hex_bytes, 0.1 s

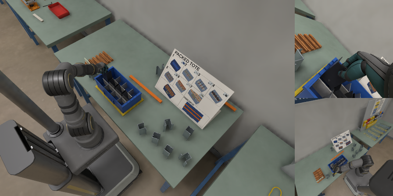R -271 882 738, 9 98 19, 64 -20 74, 0, tips 12 33 103, 17 44 105, 2 43 105. Base. Camera 1031, 0 85 52, 100 0 0

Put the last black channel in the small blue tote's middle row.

7FD7FF824800800800FFF800800800800800800800800800800800800
